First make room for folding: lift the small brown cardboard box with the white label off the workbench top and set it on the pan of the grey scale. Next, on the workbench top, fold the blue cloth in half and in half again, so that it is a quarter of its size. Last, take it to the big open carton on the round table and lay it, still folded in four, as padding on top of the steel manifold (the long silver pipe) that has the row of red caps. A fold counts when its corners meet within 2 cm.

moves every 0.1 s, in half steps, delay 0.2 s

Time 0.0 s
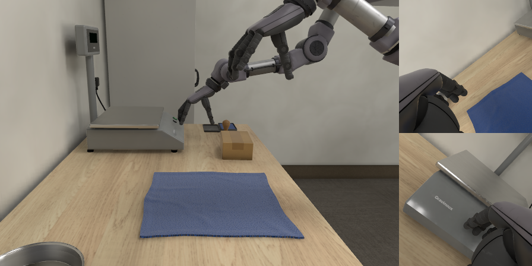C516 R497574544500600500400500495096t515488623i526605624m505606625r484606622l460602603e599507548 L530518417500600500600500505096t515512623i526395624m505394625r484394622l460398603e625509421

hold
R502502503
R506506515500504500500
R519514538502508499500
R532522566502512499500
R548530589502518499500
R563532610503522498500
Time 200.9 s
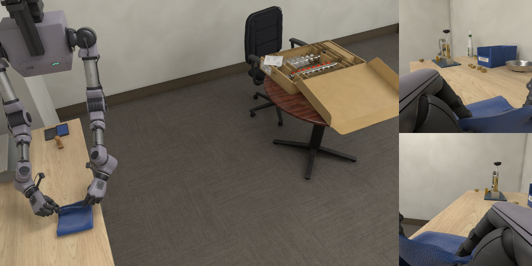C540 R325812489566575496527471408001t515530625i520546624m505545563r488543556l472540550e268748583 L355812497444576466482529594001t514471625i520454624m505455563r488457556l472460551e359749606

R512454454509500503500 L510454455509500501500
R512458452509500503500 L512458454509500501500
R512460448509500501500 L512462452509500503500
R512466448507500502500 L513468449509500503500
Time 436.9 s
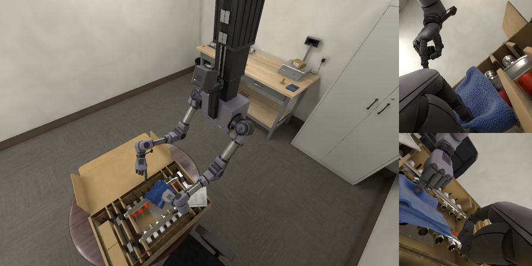C549 R400783398479593470535478409000t533578595i526610621m505540564r489537560l473536554e465756476 L443808368460589522566545440001t515468625i521449626m505455563r488457556l472460551e533756393

R498510468512530490500
R498512472510528492500 L500498500
R498510478510522494500 L500498500
R500512480508520494500
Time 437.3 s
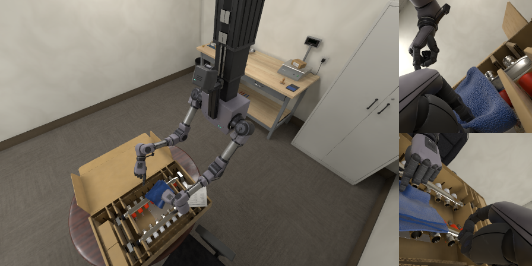C549 R399784393481596480515483403000t533578594i526610621m505540564r489537559l473536554e468754470 L443808368460589522566545440001t515468625i521449626m505455563r488457556l472460551e533756393

R500514480508520496500 L500498500
R500514480508520496500 L500498500
R500516480508520494500 L500498500
R498516480508520494500
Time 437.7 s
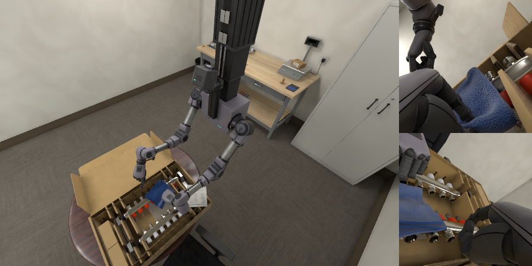C549 R399787389483598489500489401000t533578594i526610621m505540564r489537559l473536554e469751465 L443807368460589522566545440001t515468625i521449626m505455563r488457556l472460551e533756393

R496520480508520494500 L500498500
R498530478510522494500 L500496500
R500536478510522494500
R500540482508520496500 L500496500
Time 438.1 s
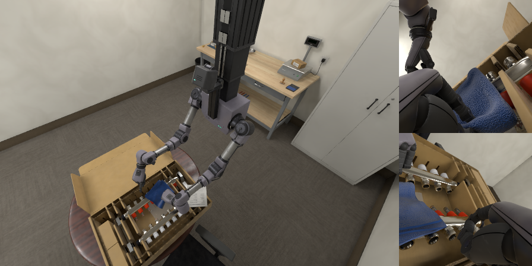C549 R399791385487599497486495401000t533578594i526610621m505540564r489537559l473536554e470747460 L443807368460589522566545440001t515468625i521449626m505455563r488457556l472460551e533756394

R498536488504514498500
R500530494 L500498500
R500520498 L500498500
hold
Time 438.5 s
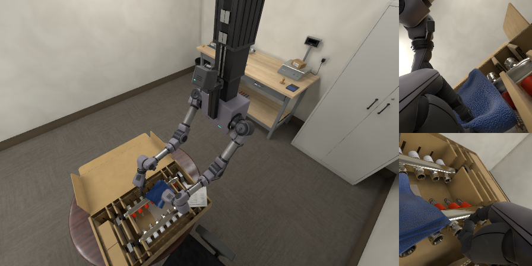C549 R399799382490599503473500404000t533578594i526610621m505540564r489537559l473536554e468742456 L443806368460589522566545440001t515468625i521449626m505455563r488457556l472460551e533757394

R500504500
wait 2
R500502500 L500498500
R502506500500500498500 L500496500
R504510500 L500494500
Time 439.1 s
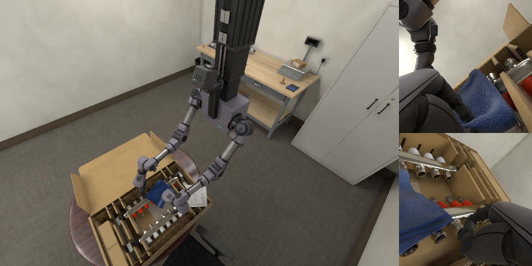C549 R399801382490599503473500404000t533578594i526610621m505540564r489537559l473536554e468742456 L443806368460589522566545440001t515468625i521449626m505455563r488457556l472460551e533757394

R502512500 L500492500
R500512500 L500492500
R498512502 L500492500
R498512504 L500492500
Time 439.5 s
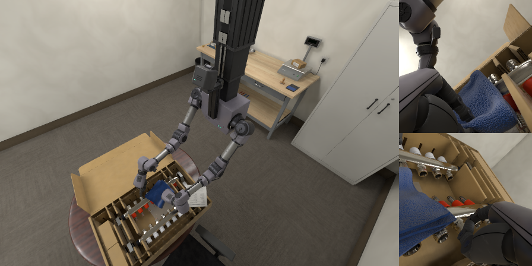C549 R399802382491600503473500404000t533578594i526610621m505540564r489537559l473536554e468742456 L443805368460589522566545440001t515468625i521449626m505455563r488457556l472460551e534757394

R498510504 L500494502
R498510504 L500496502
R496510504
R496512504
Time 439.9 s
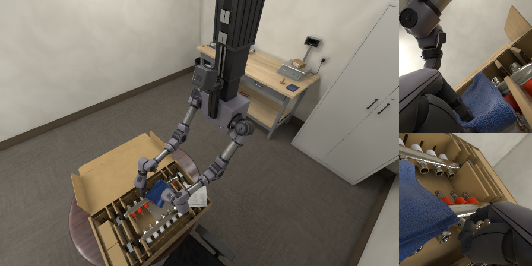C549 R399805382491600503473500404000t533578594i526610621m505540564r489537559l473536554e467742457 L443803368460589522566545440001t515468625i521449626m505455563r488457556l472460551e534757394

R496510504
R496510504
hold
hold
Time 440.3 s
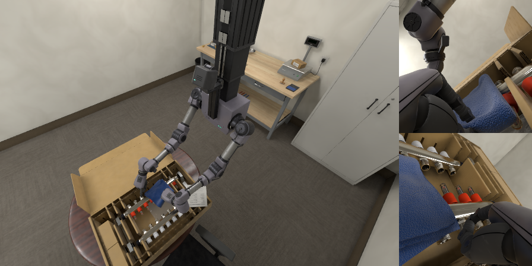C549 R398807383491600503473500404000t533578594i526610621m505540564r489537559l473536554e466741457 L443803368460589522566545440001t515468625i521449626m505455563r488457556l472460551e534757394

hold
hold
L500504500t502484496i499513495
L500506500t501495498i500500499m500501503r500501503l500501503
L502506498t500512500i502478502m500502507r500503507l501502506
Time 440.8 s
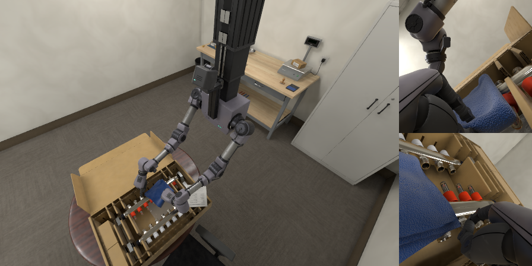C549 R398808383491600503473500404000t533578594i526610621m505540564r489537559l473536554e466741457 L443803368460589522566545440001t515468625i521449626m505455563r488457556l472460551e534757394

L504504496t501521499i503471500m500501507r500502506l500501506
L504502494t501522499i503470499m500500506r500501506l500501505
L504500496t500514499i501484497m500499505r500500505l500501504
L504500496t500505500i501495499
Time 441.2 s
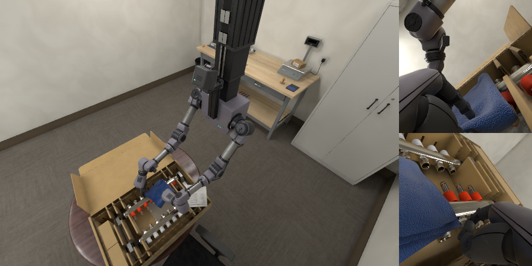C549 R398808383491600503473500404000t533578594i526610621m505540564r489537559l473536554e466741457 L444804368460589522566545440017t515477625i522432628m505457569r489460561l473462556e534757394

L504500494l500500501
L502502492t500499500m500500501
L498502490
L492504486502498504500
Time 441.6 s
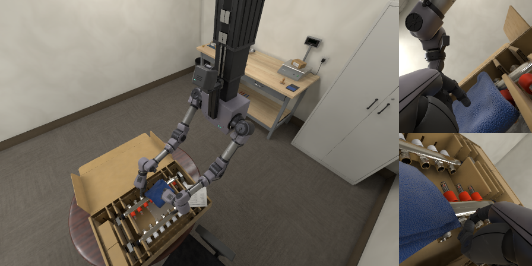C549 R398808383491600503473500404000t533578594i526610621m505540564r489537559l473536554e466741457 L444804367460589522566545440039t515491625i524417626m505456574r489460566l473463560e534757393

L488502480504494508500
L488502478506494508500
L488504480506494508500
L492502488
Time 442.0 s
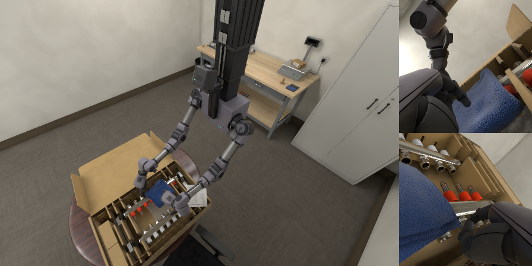C549 R398808383491600503473500404000t533578594i526610621m505540564r489537559l473536554e466741457 L443805364457587523566548441038t515490624i524417626m505456574r489460566l473462559e533755390

hold
L500500500
hold
hold
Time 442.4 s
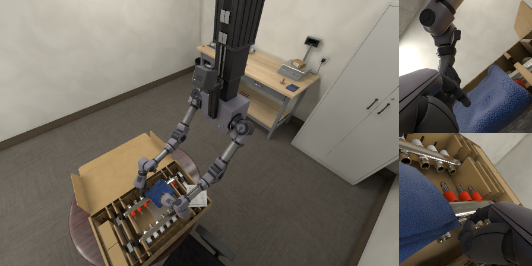C549 R398808383491600503473500404000t533578594i526610621m505540564r489537559l473536554e466741457 L441805361454585524565551444038t515490624i524417626m505456574r489460566l473462559e532752387

hold
hold
L504502496t500505500i501496500
L506502494t500507500i501493500
L504508496
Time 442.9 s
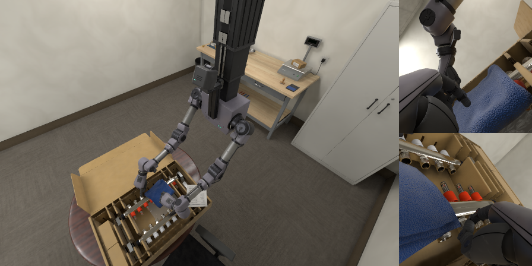C549 R398808383491600503473500404000t533578594i526610621m505540564r489537559l473536554e466741457 L441805361454585524565551444038t515490624i524417626m505456574r489460566l473462559e532752387

L500516502i500497500
L496518506
L492516508
L488510512
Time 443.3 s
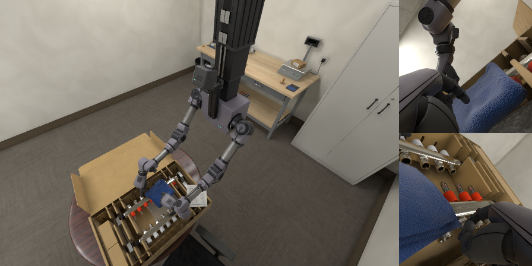C549 R398808383491600503473500404000t533578594i526610621m505540564r489537559l473536554e466741457 L442807361454585524565551444048t515496624i524411626m505456574r489460566l473462559e532751386

L482504518
L480498524
L482494524
L490494514
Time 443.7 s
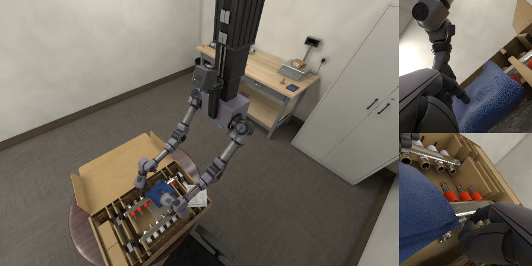C549 R398808383491600503473500404000t533578594i526610621m505540564r489537559l473536554e466741457 L439809364454585524565551444048t515497624i524411626m505456574r489460566l473462559e529750387

hold
hold
hold
L500500500t500499500i500501500
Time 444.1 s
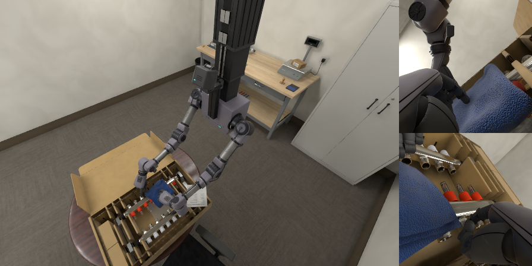C549 R398808383491600503473500404000t533578594i526610621m505540564r489537559l473536554e466741457 L437808366454585524565551444048t515497624i524411626m505456574r489460566l473462559e529751389

L500498498502500502500t500496500i500504500
L500496498
L500496498t500496500i500504500
L500496500t500496500i500504500
L500496500i500504500
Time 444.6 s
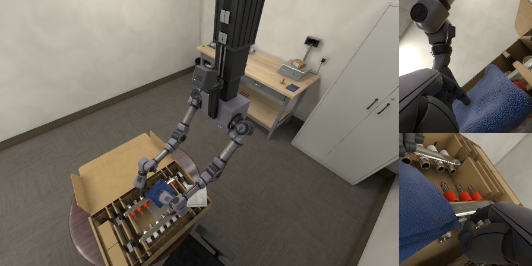C549 R398808383491600503473500404000t533578594i526610621m505540564r489537559l473536554e466741457 L437807366453585525565552445043t515494624i524414626m505456574r489460566l473462559e529751389

L500496500t500497500i500505500
L500496498t500497500i500505500
L500496500i500505500
L500496498t500497500i500505500
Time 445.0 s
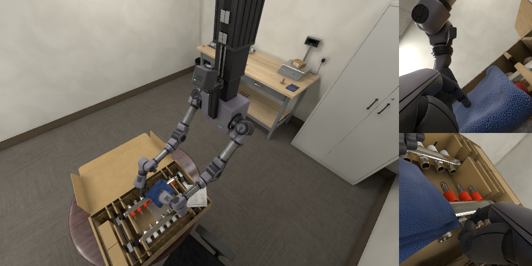C549 R398808383491600503473500404000t533578594i526610621m505540564r489537559l473536554e466741457 L437807366453585525565552445037t515490624i524419626m505456574r489460566l473462559e529751389

L500496500t500497500i500505500
L500496500t500497500i500506500
L500496500t500496500i500506500
L500496500t500496500i500506500
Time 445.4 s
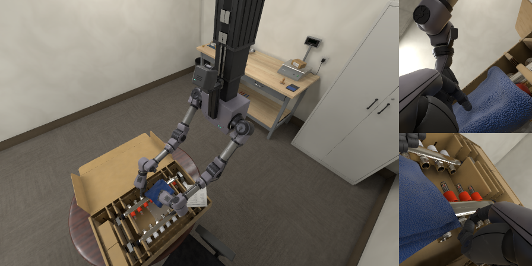C549 R398808383491600503473500404000t533578594i526610621m505540564r489537559l473536554e466741457 L437806366453585525565552445031t515487624i523425626m505456574r489460566l473462559e529751389

L500496498t500495500i500506500
Lt500495500i500506500
L500498500t500495500i500506500
L500498500t500495500i500506500
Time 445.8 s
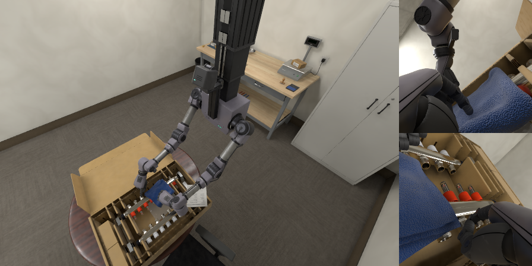C549 R398808383491600503473500404000t533578594i526610621m505540564r489537559l473536554e466741457 L437805366453585525565552445023t515482624i522433626m505456574r489460566l473462559e530752389

Lt500495500i500506500
Lt500495500i500506500
Lt500495500i500506500
Lt500495500i500507500
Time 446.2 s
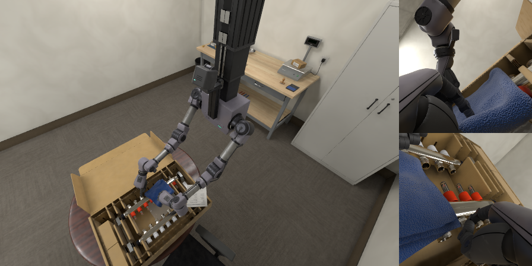C549 R398808383491600503473500404000t533578594i526610621m505540564r489537559l473536554e466741457 L437805366453585525565552445013t515477625i522440626m505456574r489460566l473462559e530752389

Lt500494500i500507500
Lt500494500i500508499
Lt500494500i499508498
Lt500493500
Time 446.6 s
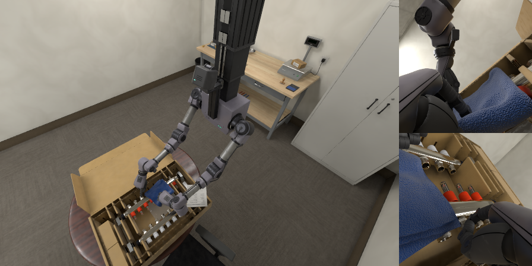C549 R398808383491600503473500404000t533578594i526610621m505540564r489537559l473536554e466741457 L437805366453585525565552445005t515472625i521446627m505456574r489460566l473462559e530752389

Lt500491499
Lt500491498i499507498
R500496500 L500498500t501483495i499514494m500500497r500500497l500500498
R498476502 L500486502498498496500t502478493i498520491
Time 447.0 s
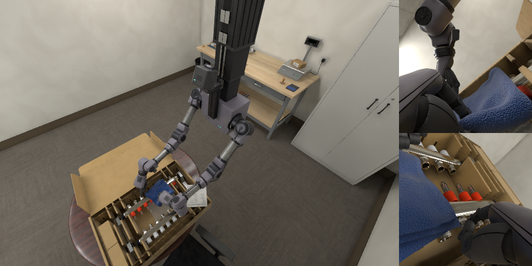C549 R398808383491600503473500404000t533578594i526610621m505540564r489537559l473536554e466741457 L437805366453585525565552445003t515470626i521449626m505456574r489460566l473462559e530752389

R496454504 L498476506496496494500t502478493i498522490m500500497r500500497l500500497
R496444510 L494470508494494494500m500500497r500500497
R494446518500502498500 L492468510494494494500m500500497r500500497l500500498
R490450526500506498500 L490466510496494494500m500500497r500500497l500500498
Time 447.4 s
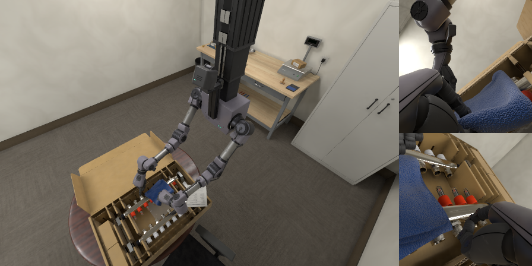C549 R397801384490599503473500404000t533578594i526610621m505540564r489537559l473536554e467743457 L437802366455586522567549445001t515469625i521449626m505456571r489460563l473462557e531754392

R486456536500508500500 L490470512496494494500m500500497r500500497l500500498
R486460542500508500500 L488470512496494494500m500500497l500499498
R485464546500508500500 L490472514496494494500m500500497r500499497l500499498
R485466546502510500500 L490472514496494494500m500500497l500499498
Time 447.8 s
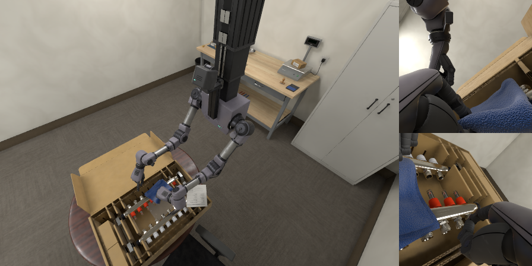C549 R396791390491600502470499405000t533578594i526610621m505540564r489537559l473536554e469746460 L435795368458589517572545447001t514469625i521450626m505456567r489459559l473462554e531756397

R485468548502510500500 L490472514496492494500l500499498
R485466546500510500500 L490470516496492494500m500499498r500499499
R483466548500510500500 L490472516494490494500l500499499
R483466548500510500500 L490472518494488496500r500499499l500499499
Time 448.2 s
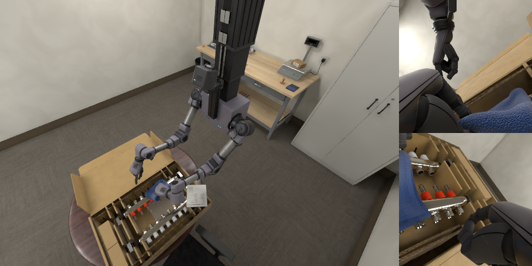C549 R393784399491599503464500407000t533578594i526610621m505540564r489537559l473536554e469750464 L433790371461591513576540449001t514469625i521450626m505456564r488458557l472461552e529758403

R487470544502508500500 L492474516494488496500
R492480528502506498500 L496482510
hold
R500498498500500500500
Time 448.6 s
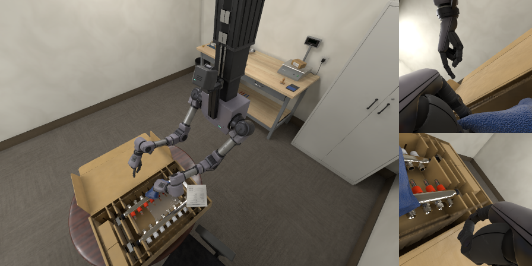C549 R390778409491599504458500409000t533578594i526610621m505540564r489537559l473536554e468753469 L432784374463593506581536454001t514469625i521450625m505455563r488457556l472460551e527758410

hold
R500502500
hold
R500496500 L500496500
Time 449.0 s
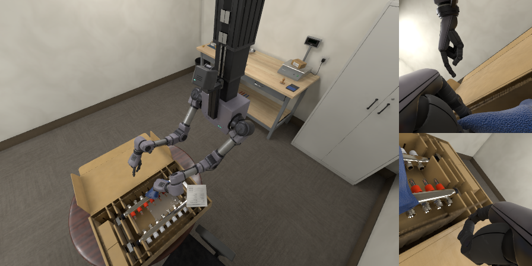C549 R390777409491599504457500410000t533578594i526610621m505540564r489537559l473536554e467753470 L432784374463593506581536454001t514469625i521450625m505455563r488457556l472460551e526758411

R500486500e500490500 L500488500e500490500
R500476500e500476500 L500476500e500476500
R500464498e500462500 L498464500e500462500
R500456500e500456500 L498454500e500456500
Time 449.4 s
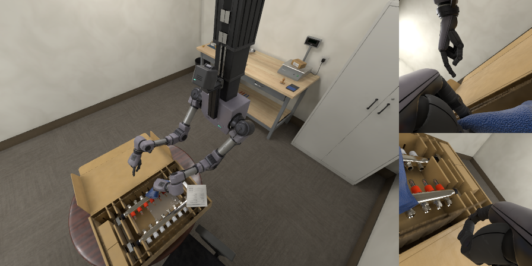C549 R390776409491599504457500410000t533578594i526610621m505540564r489537559l473536554e467752470 L432782374463593506581536454001t514469625i521450625m505455563r488457556l472460551e526758411

R500446500e498454498 L500446500e498454500
R500448500e498456498 L500448500e498456500
R500452500e498456500 L500452500e498456500
R500458500e500456500 L500456500e500456500
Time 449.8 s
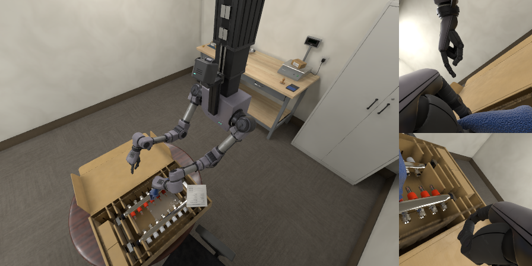C549 R389766409491599504457500410000t533578594i526610621m505540564r489537559l473536554e467744469 L432772374463593506581536454001t514469625i521450625m505455563r488457556l472460551e526749411

R500456500e500456500 L500456500e500456500
R500458500e500456500 L500458500e500456500
R500458500e500456500 L500458500e500456500
R500458500e500456500 L500456500e500456500
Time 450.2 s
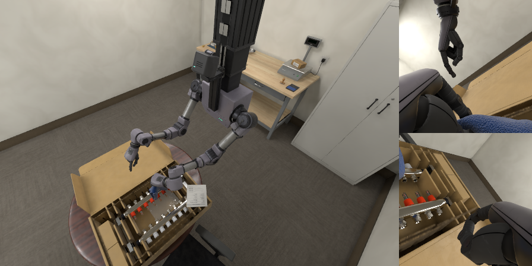C549 R390757409491599504457500410000t533578594i526610621m505540564r489537559l473536554e467735469 L432763374463593506581536454001t514469625i521450625m505455563r488457556l472460551e526740411

R500454500e498456500 L500454500e500456500
R500456500e500456500 L500456498e500456500
R500458500e500458500 L500458500e500456500
R500458500e500456500 L500458500e500456500
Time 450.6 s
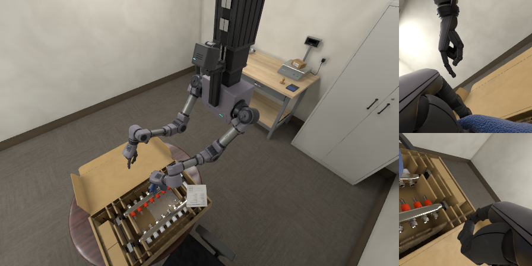C549 R389748409491599504457500410000t533578594i526610621m505540564r489537559l473536554e467726469 L432754374463593506581536454001t514469625i521450625m505455563r488457556l472460551e526731411

R500454500e500454500 L500454500e500456500
R498454500e500456500 L500454500e500456500
R500456500e500456500 L500456500e500456500
R500458500e500456500 L500458500e500456500
